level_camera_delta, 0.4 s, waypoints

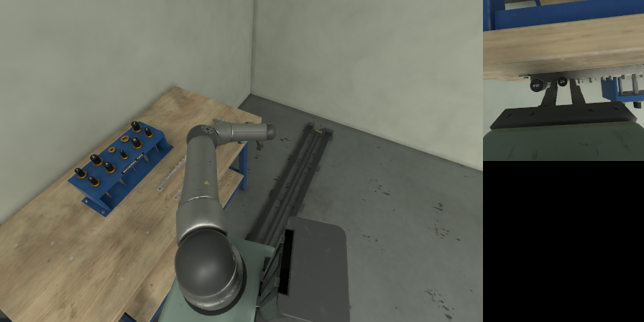R -54 796 770, -77 47 43, -49 0 -87, 25. Base. Camera 827, 0 80 60, 100 0 0

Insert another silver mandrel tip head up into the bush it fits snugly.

R500508500500501500500 B500500500
